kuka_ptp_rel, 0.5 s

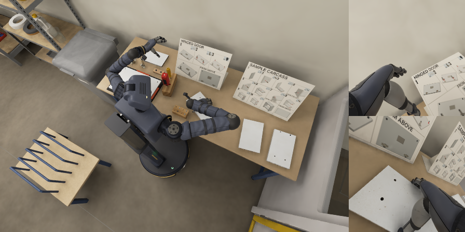R joints 92 45 -118 136 37 -86 118, 417 -165 5, 0 1 -100, 96 -28 0, 96, tips 16 -30 113, 21 125 112, 4 124 115, -12 124 111, -28 114 95. L joints 29 64 2 138 51 -65 52, 499 261 313, 60 -31 -74, -78 -3 -62, 96, tips 15 12 123, 21 -106 124, 4 -106 125, -13 -107 122, -28 -104 102. Torso joints 608. Base. Camera -111 -519 1282, 24 34 -91, 64 -76 -11

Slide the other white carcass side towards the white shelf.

R: PTP_REL {A1 -0.28, A2 8.49, A3 0.78, A4 -1.71, A5 3.61, A6 -4.28, A7 6.00}
R: SET_thumb({thumb_x -0.3, thumb_y 3.6, thumb_z 1.8})
R: SET_index({index_x -0.6, index_y -2.6, index_z 1.0})
R: SET_middle({middle_x 0.1, middle_y -1.1, middle_z 0.2})
R: SET_ring({ring_x 0.0, ring_y -0.9, ring_z 0.2})
L: PTP_REL {A1 0.04, A2 -0.04, A3 -0.11, A4 -0.05, A5 -0.06, A6 0.02, A7 -0.02}
